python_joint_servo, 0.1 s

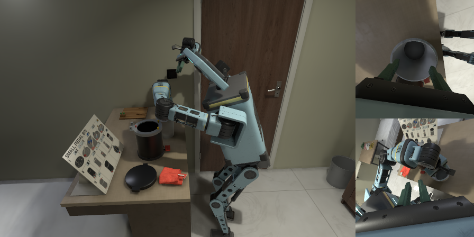R joints 133 44 -54 106 -57 86 -140, 376 -111 1366, 19 68 -71, 68 -61 -40, 20. L joints 123 2 -89 78 102 -94 -29, 476 -53 1077, 0 0 -100, -96 26 0, 78. Torso joints 452. Base. Camera 28 1190 1773, 24 -83 -50, -97 -25 -5
right.servo_j([2.318, 0.775, -0.949, 1.850, -1.002, 1.501, -2.441])
right.gripper.move(0.020)
left.servo_j([2.149, 0.042, -1.558, 1.363, 1.772, -1.640, -0.508])
left.gripper.move(0.078)
torso.move(0.452)
base.move(0.000, 0.000, 0.000)

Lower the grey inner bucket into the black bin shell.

left.servo_j([2.139, 0.051, -1.562, 1.380, 1.764, -1.632, -0.503])
